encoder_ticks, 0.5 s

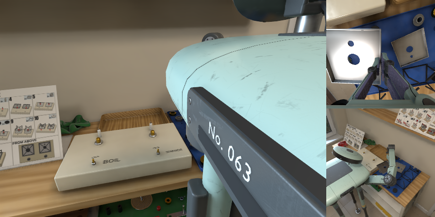R joints 74 116 -63 112 -55 103 -31, 596 -60 162, 0 0 -100, 98 -19 0, 3. Torso joints 580. Base. Camera -74 233 443, 91 -13 -39, -15 -99 -4
2893,3363,1336,3321,1417,3221,1694,3,580,0,0,2048

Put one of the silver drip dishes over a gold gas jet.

2769,3379,1336,3330,1440,3204,2027,0,580,0,0,2048
